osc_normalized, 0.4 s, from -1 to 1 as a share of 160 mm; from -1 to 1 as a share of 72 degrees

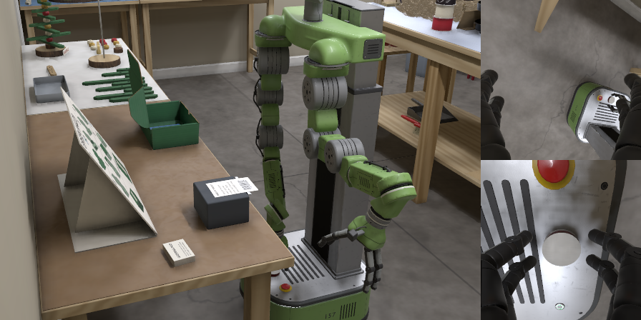R 149 34 282, 0 -1 -100, 100 0 0, 67, tips 19 -42 147, 18 41 147, -18 42 147, -18 -41 146. L 223 630 716, 32 -21 -92, 29 -91 30, 126, tips 18 83 141, 18 -82 142, -18 -83 142, -18 83 142. Base. Camera 906 1647 1574, -32 -85 -42, -94 35 1

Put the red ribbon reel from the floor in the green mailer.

[-0.002, 0.000, -0.073, 0.002, 0.001, 0.000, 0.14, 0.000, 0.041, -0.003, 0.000, -0.057, -0.006, 0.000, -0.060, -0.006, 0.000, 0.057, -0.006, 0.000, 0.000, 0.000, 0.000, 0.000, 0.000, -1.00, 0.000, 0.000, 0.000, 0.000, 0.000, 0.000, 0.000, 0.000, 0.000, 0.000, 0.000, 0.000, 0.000, 0.000, 0.000]
